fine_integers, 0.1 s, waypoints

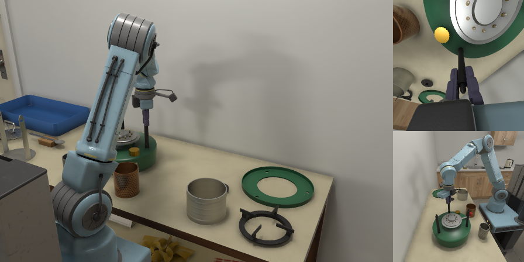R 512 120 170, 0 0 -100, 71 71 0, 12. Camera -472 -569 668, 81 41 -41, 46 -89 1
51183,12030,16956,-12023,-28996,-2,1238

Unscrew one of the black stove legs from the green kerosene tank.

51302,12102,16952,-8124,-30321,-5,0
